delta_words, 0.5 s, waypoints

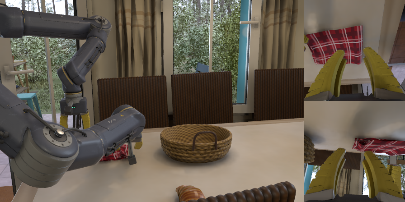R -100 402 1046, -10 60 80, -99 0 -12, 51. L -289 383 1060, 0 100 0, -99 0 -16, 51. Camera 1225, 0 22 97, 100 2 0

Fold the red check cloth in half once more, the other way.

R left 12 away 1 tipnear 27 ccw 1 tipright 4 close 6 L right 0 close 1
